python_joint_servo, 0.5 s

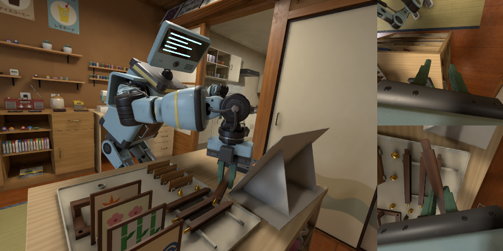R joints 113 52 -69 60 80 -98 101, 612 -482 124, 1 4 -100, 100 -7 1, 17. L joints 119 77 -72 124 108 -91 5, 405 315 195, 0 -27 -96, 69 70 -19, 40. Torso joints 328. Base. Camera 659 -931 360, -35 92 -19, 92 37 9
right.servo_j([1.965, 0.903, -1.204, 1.051, 1.402, -1.704, 1.761])
right.gripper.move(0.017)
left.servo_j([2.078, 1.343, -1.256, 2.157, 1.887, -1.592, 0.091])
left.gripper.move(0.040)
torso.move(0.328)
base.move(0.000, 0.000, 0.000)

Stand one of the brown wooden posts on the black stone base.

right.servo_j([1.928, 0.975, -1.136, 1.380, 1.543, -1.753, 1.198])
right.gripper.move(0.000)
left.servo_j([2.034, 1.113, -1.168, 2.125, 1.984, -1.373, -0.519])
torso.move(0.332)
